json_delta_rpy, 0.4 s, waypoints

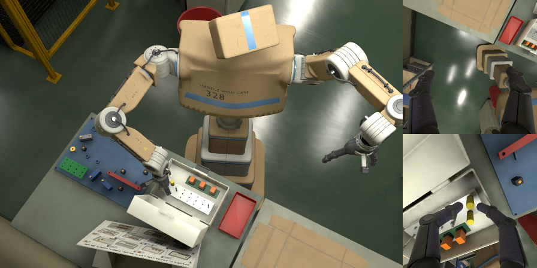R 367 -257 98, -1 0 -100, -84 -55 0, 24, tips 0 -20 146, 0 20 147. L 378 374 517, 0 0 -100, 0 -100 0, 126, tips 0 75 146, 0 -74 147. Base. Camera 882 -37 1718, -43 -5 -90, -8 100 -1

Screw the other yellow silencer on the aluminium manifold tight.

{"right": {"position": {"x": -0.6, "y": 0.3, "z": -3.1}, "rotation": {"roll": 0.1, "pitch": -0.4, "yaw": 50.4}, "grip": 0.11, "thumb": {"thumb_x": 0.0, "thumb_y": 4.0, "thumb_z": 1.0}, "index": {"index_x": 0.0, "index_y": -6.0, "index_z": 0.0}}, "left": {"position": {"x": 0.2, "y": -0.2, "z": 0.0}, "rotation": {"roll": 0.0, "pitch": -0.1, "yaw": 0.0}}}
